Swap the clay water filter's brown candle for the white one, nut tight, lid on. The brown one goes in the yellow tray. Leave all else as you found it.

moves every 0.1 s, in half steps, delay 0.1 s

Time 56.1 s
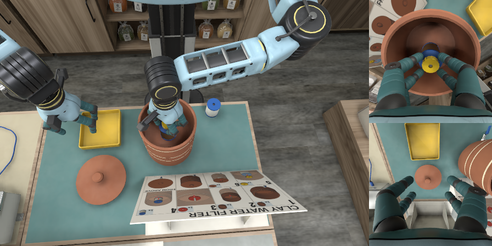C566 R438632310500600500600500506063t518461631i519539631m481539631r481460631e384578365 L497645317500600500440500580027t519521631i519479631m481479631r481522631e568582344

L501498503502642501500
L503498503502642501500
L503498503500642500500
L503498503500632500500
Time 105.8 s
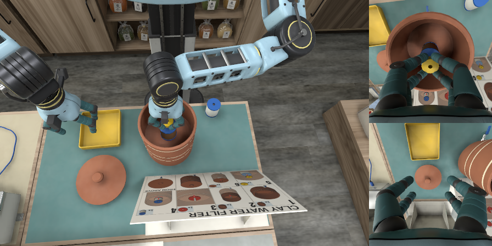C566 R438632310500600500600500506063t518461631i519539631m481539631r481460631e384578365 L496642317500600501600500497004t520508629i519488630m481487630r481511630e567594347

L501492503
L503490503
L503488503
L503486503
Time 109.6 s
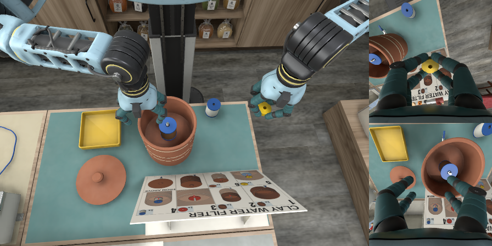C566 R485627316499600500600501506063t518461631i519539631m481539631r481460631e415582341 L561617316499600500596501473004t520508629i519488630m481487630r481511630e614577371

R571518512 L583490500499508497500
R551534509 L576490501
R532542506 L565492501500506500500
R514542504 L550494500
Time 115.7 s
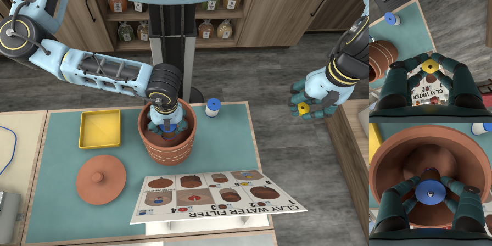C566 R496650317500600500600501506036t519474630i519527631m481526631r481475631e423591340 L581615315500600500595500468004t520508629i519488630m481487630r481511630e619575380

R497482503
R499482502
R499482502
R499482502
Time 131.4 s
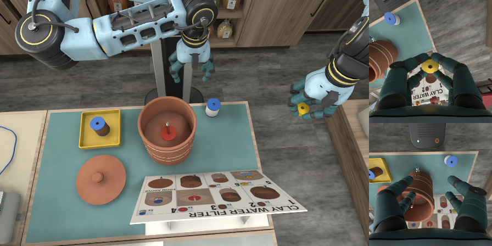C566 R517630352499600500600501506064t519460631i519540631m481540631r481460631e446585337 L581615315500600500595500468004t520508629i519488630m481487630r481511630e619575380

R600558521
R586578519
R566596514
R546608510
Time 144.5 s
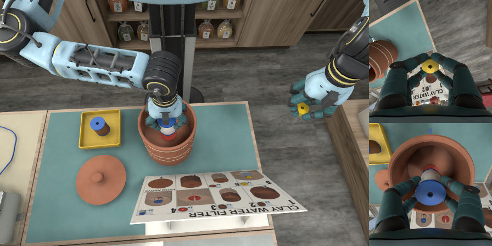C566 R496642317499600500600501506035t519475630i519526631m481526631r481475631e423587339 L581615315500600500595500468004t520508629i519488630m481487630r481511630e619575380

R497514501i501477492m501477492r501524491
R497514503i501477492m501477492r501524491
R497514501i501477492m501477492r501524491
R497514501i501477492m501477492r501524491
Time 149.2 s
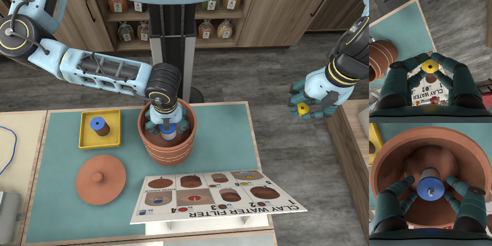C566 R496648317500600499600500506058t519463631i519537631m481537631r481463631e423590340 L580615315500600500595500468004t520508629i519488630m481487630r481511630e619575380

R491414500
R483414499500498500500
R463426499
R443442496 L497498503
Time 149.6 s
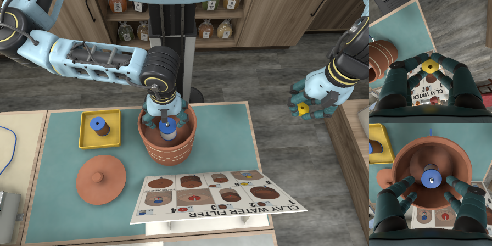C566 R495635317500600499600500506058t519463631i519537631m481537631r481463631e421585339 L581615315500600500595500468004t520508629i519488630m481487630r481511630e619575380

R424464494 L488500503
R413484494i500499500r500501500 L474500504500498500500
R409498492 L459502504500496500500
R407504492t500501500m500499500e430488534 L444506503500494500500
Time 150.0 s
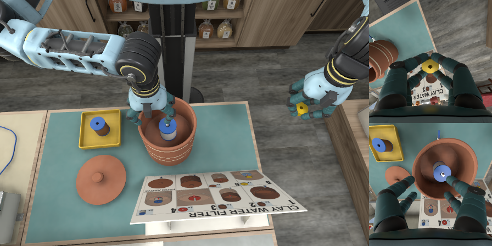C566 R483629316500600499600500507058t519463631i519537631m481537631r481463631e410583343 L579615315500600500595500469004t520508629i519488630m481487630r481511630e619575379

R407504492t500505500i500493500m500493500r500507500 L429508503500494500500
R407504492t500501500i500499500m500499500r500501500 L415510504500492500500
R409504492500500500500t500506500i500491499m500491499r500509499 L406510504500492500500
R409506492t500501500i500498500m500498500r500502500 L402510504500492500500
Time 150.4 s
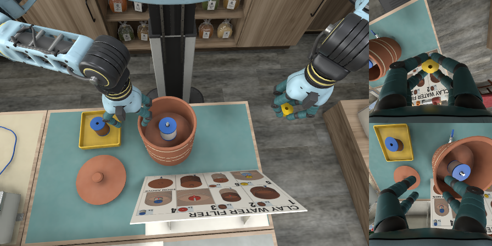C566 R469630314500600499600500507052t519466631i519534631m481534631r481466631e399581349 L568617315500600500596500472004t520508629i519488630m481487630r481511630e615577372

R407506492i500501500m500501500r500499500 L399510505500492500500
R407506492t500500501i500502500m500502500r500498500 L401512506500492500500
R407506492i500501500 L401512506500490500500
R409506492t500501500i500499500m500499500r500501500 L403512507500490500500
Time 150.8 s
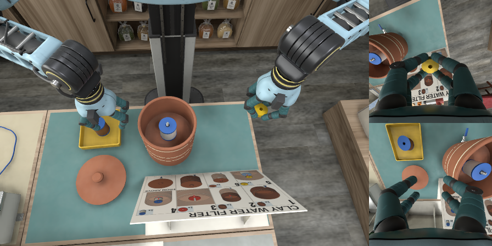C566 R455631312501600499600499507049t519467631i519532631m481532631r481468631e391580357 L552619315501600500597500477004t520508629i519488630m481487630r481511630e607579364

R417504494 L403512507499490502500
R428502494t500501499 L402512509499492502500
R444502497t500501500 L400512508499492502500
R460502497 L403512507500492500500
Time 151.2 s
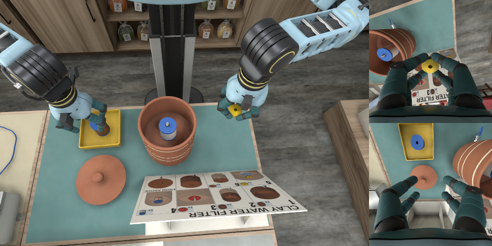C566 R442632311501600499600499507047t519469631i519532631m481532631r481469631e385579364 L536621316501600500598499482004t520508629i519488630m481487630r481511630e598581356

R476502500 L404512505500492500500
R487500501 L404514505499492502500
L404512505499492502500
L404512505499490502500
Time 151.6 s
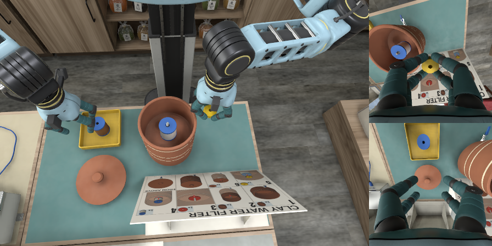C566 R437632311500600499600500507046t519469631i519532631m481532631r481469631e384579365 L521623316501600501599499486004t520508629i519488630m481487630r481511630e586583350

L403512507499490502500
L405516508497490501500
L412530507497492501500
L423546505497492501500
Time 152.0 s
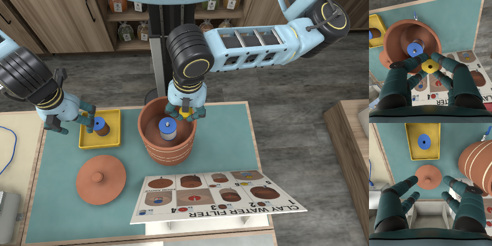C566 R437632311500600499600500507046t519469631i519532631m481532631r481469631e384578365 L505625317501600501600499492004t520508629i519488630m481487630r481511630e573584345

L446556504499492502500
L468560503
L488552503499494502500
L498542504
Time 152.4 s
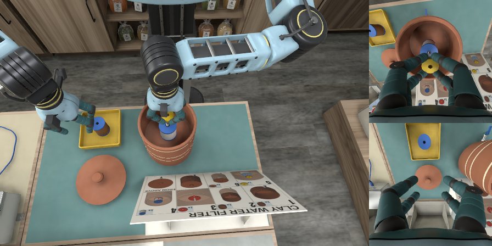C566 R437632311500600499600500507046t519469631i519532631m481532631r481469631e384579365 L496634317501600501600499496004t520508629i519488630m481487630r481511630e567587345

L501526503
hold
L501504503
hold
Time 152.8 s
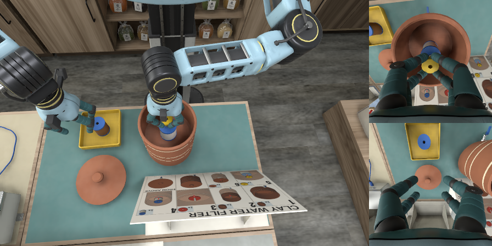C566 R437632311500600499600500507046t519469631i519532631m481532631r481469631e384578365 L496638317501600500600499497004t520508629i519488630m481487630r481511630e567589346

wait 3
R504498502
R505498502 L507500503
R507498503
hold
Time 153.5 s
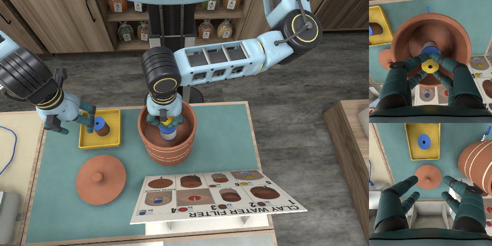C566 R437632310500600499600500507046t519469631i519532631m481532631r481469631e384579365 L496639317500600500600500497004t520508629i519488630m481487630r481511630e567589346

L505498502
hold
hold
hold
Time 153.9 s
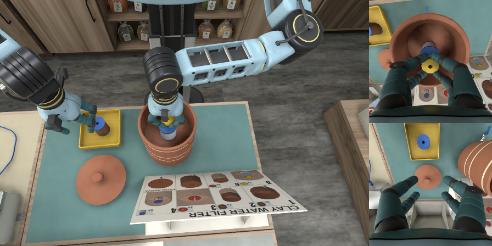C566 R438632311500600499600500507046t519469631i519532631m481532631r481469631e384579365 L497639317500600500600500497004t520508629i519488630m481487630r481511630e568589346

L501500503
L501502503
L500506504
L500508504
L500510504
L501510503
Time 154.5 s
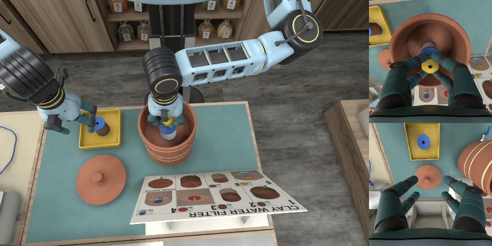C566 R438632311500600499600500507046t519469631i519532631m481532631r481469631e384579365 L496640317500600500600500497004t520508629i519488630m481487630r481511630e567589346

L503510503
hold
L504506502
L504504502
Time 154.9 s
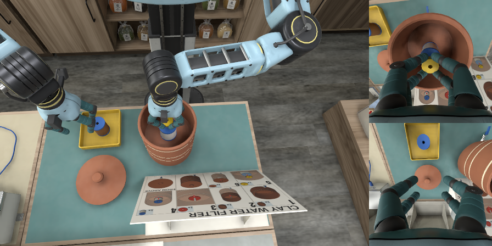C566 R438632311500600499600500507046t519469631i519532631m481532631r481469631e384579365 L496641317500600500600500497004t520508629i519488630m481487630r481511630e568590346

L501506503
L501504503
L501504503
hold
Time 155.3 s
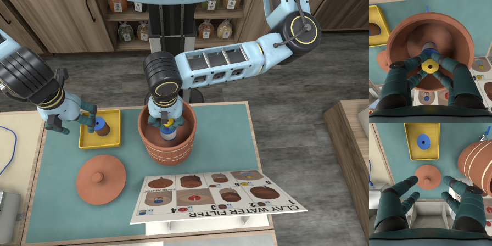C566 R438632311500600499600500507046t519469631i519532631m481532631r481469631e384579365 L496642317500600500600500497004t520508629i519488630m481487630r481511630e567590346

L504504502
L504504502
hold
L501504503
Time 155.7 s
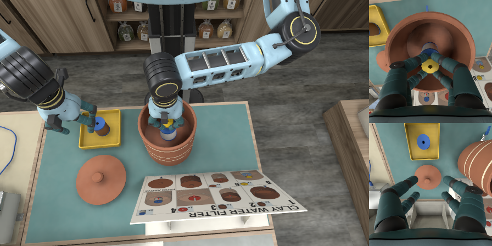C566 R438632311500600499600500507046t519469631i519532631m481532631r481469631e384579365 L497643317500600500600500497004t520508629i519488630m481487630r481511630e568591346

hold
L501504503
hold
L501504503
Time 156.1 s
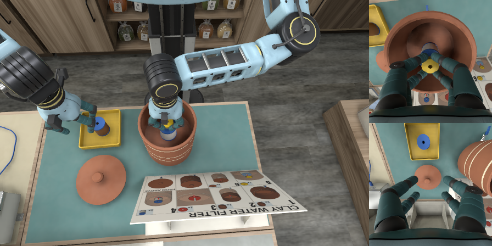C566 R438632311500600499600500507046t519469631i519532631m481532631r481469631e384579365 L496644317500600500600500497004t520508629i519488630m481487630r481511630e567591346

L503504503
hold
L503502503
L503502503
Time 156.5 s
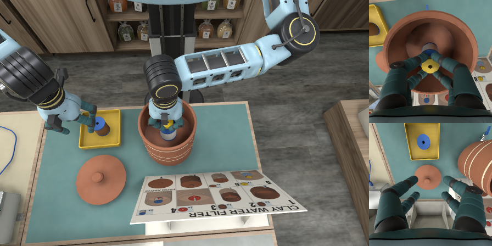C566 R438632311500600499600500507046t519469631i519532631m481532631r481469631e384579365 L496644317500600500600500497004t520508629i519488630m481487630r481511630e567591346

hold
L503504503
L503498503
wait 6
L503500503500512500500
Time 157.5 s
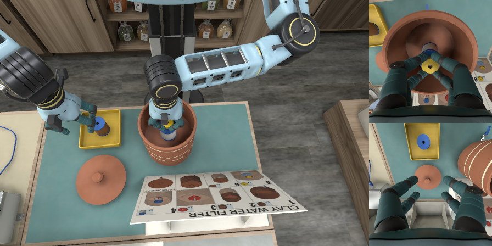C566 R438632311500600499600500507046t519469631i519532631m481532631r481469631e384579365 L496644317500600500600500497004t520508629i519488630m481487630r481511630e568591346

L503500503500530500500
L503502503500558500500
L503502503500588500500
L503504503502608501500
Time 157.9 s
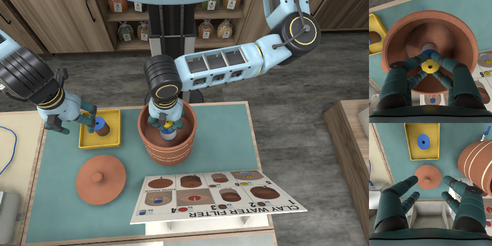C566 R438632311500600499600500507046t519469631i519532631m481532631r481469631e384579365 L496644317500600500596500473004t520508629i519488630m481487630r481511630e568590346

L503502503502620501500
L503502503502624501500
L503500503500626500500
L503500503500626500500
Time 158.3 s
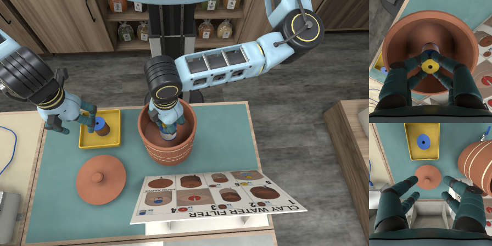C566 R438632311500600499600500507046t519469631i519532631m481532631r481469631e384579365 L496644317500600500559500420004t520508629i519488630m481487630r481511630e568588345

L503500503500626500500
L503502503500624500500
L503500503500624500500
L503500503500624500500
